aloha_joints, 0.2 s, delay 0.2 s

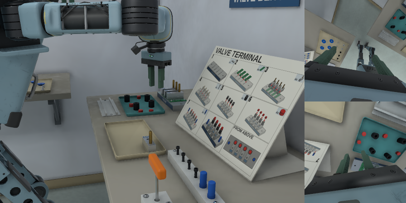R joints 116 46 -99 104 -90 83 43, 495 -232 120, 1 0 -100, -25 97 0, 36. L joints 10 127 45 121 -44 92 -129, 330 279 390, 0 0 -100, 0 -100 0, 110. Torso joints 441. Base. Camera -84 -1206 381, 48 83 -28, 87 -50 -1
[0.179, 2.224, 0.783, 2.107, -0.775, 1.607, -2.254, 1.00, 2.021, 0.811, -1.728, 1.815, -1.570, 1.443, 0.744, 0.33, 0.441, 0.000, 0.000, 0.000]

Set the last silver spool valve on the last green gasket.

[0.178, 2.225, 0.783, 2.109, -0.776, 1.605, -2.253, 1.00, 2.051, 1.183, -1.773, 2.103, -1.601, 1.446, 0.252, 0.33, 0.442, 0.000, 0.000, 0.000]
